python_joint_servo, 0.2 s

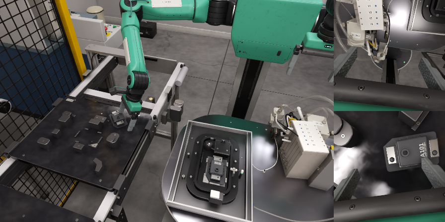R joints 100 69 -124 100 -115 64 86, 587 -525 935, 25 -29 -92, -71 -71 3, 110. L joints 112 35 -84 106 112 -102 75, 500 116 1264, 0 0 -100, 0 -100 0, 110. Torso joints 704. Camera 1196 -117 1681, -67 -23 -70, -32 95 -1
right.servo_j([1.750, 1.196, -2.158, 1.741, -2.011, 1.110, 1.496])
right.gripper.move(0.110)
left.servo_j([1.947, 0.603, -1.469, 1.858, 1.963, -1.773, 1.311])
left.gripper.move(0.110)
torso.move(0.704)

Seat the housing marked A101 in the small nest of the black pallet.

right.servo_j([1.776, 1.230, -2.133, 1.765, -1.988, 1.119, 1.470])
left.servo_j([1.950, 0.604, -1.467, 1.861, 1.966, -1.774, 1.314])
